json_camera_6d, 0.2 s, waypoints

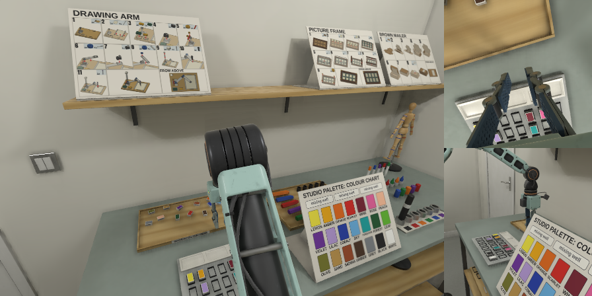R -3 294 786, 0 91 41, 95 -12 29, 29. Base. Camera 667, 0 -92 -39
{"arm": {"position": [-0.003, 0.294, 0.786], "rotation": [-0.311, -0.389, 0.867, 0.950, -0.124, 0.286], "gripper": 0.029}, "base": [0.000, 0.000, 0.000]}

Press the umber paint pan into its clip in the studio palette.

{"arm": {"position": [-0.027, 0.278, 0.824], "rotation": [-0.302, -0.404, 0.863, 0.953, -0.119, 0.278], "gripper": 0.029}, "base": [0.000, 0.000, 0.000]}
